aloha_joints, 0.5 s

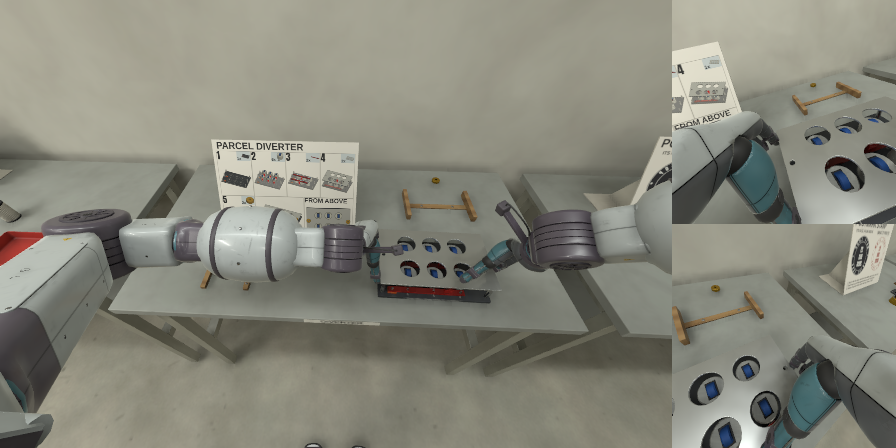R joints -34 120 10 132 -133 49 -35, 488 -353 92, 1 39 -92, 54 -78 -32, 85, tips 21 -14 152, 22 128 153, 8 54 93. L joints 73 34 -90 124 20 -74 103, 532 -92 67, 0 -34 -94, -100 0 0, 80, tips 19 9 151, 22 -130 153, 9 -54 93. Torso joints 539. Base. Head 3 50. Camera 144 3 662, 64 3 -77, 4 -100 0
[1.276, 0.586, -1.580, 2.162, 0.356, -1.294, 1.792, 0.67, 0.019, 0.009, 0.151, 0.022, -0.130, 0.153, 0.009, -0.054, 0.093, -0.588, 2.095, 0.166, 2.311, -2.325, 0.863, -0.616, 0.71, 0.021, -0.014, 0.152, 0.022, 0.128, 0.153, 0.008, 0.054, 0.093, 0.539, 0.000, 0.000, 0.000, 0.045, 0.873]

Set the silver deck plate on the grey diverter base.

[1.260, 0.580, -1.587, 2.153, 0.319, -1.278, 1.795, 0.67, 0.027, 0.009, 0.152, 0.026, -0.130, 0.153, 0.009, -0.054, 0.093, -0.618, 2.080, 0.181, 2.312, -2.386, 0.855, -0.604, 0.58, 0.021, -0.014, 0.152, 0.026, 0.112, 0.157, 0.008, 0.054, 0.093, 0.539, 0.000, 0.000, 0.000, 0.044, 0.872]
